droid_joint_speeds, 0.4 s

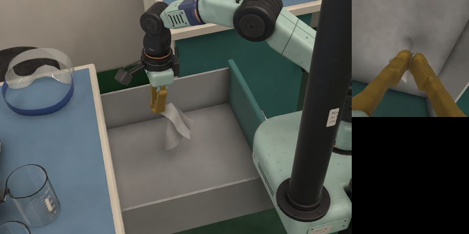R joints -52 48 63 4 64 -44, 291 325 190, -1 10 -99, 100 8 0, 2. Torso joints 580. Camera -449 408 889, 70 -11 -71, -23 -97 -7

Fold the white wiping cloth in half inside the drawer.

[-0.05, -0.05, 0.03, 0.00, 0.02, -0.08, 1.00, 0.000]
